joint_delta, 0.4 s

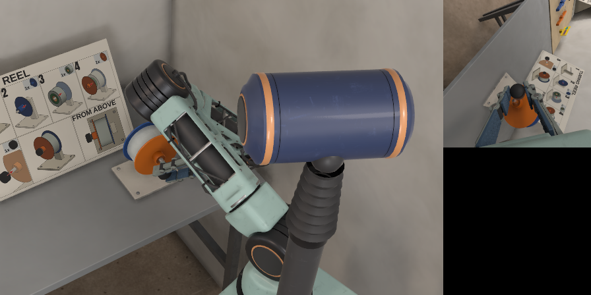R joints -6 60 -53 134 120 87 -89, 470 -151 888, 72 27 -64, 38 62 69, 34. Torso joints 380. Base. Camera -378 739 2218, 43 -56 -71, -75 -66 7

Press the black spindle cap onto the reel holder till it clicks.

R531530484485501554361490 B500500500
